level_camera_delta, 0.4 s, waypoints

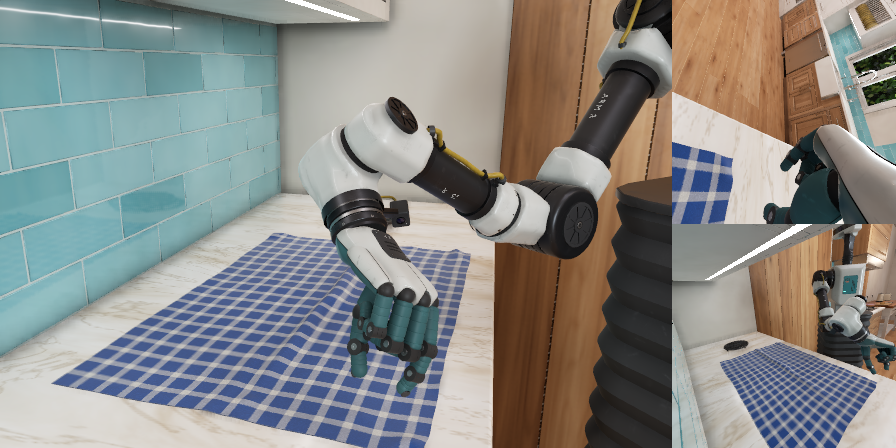R 46 286 480, -22 92 -34, 72 -8 -69, 24, tips 15 19 124, 15 74 125, 6 44 75, -10 40 67, -21 39 60. Camera 376, 0 27 96, 100 0 0

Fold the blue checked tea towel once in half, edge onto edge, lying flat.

R531502484490455512500t500500500i500500500m500500500l500500500
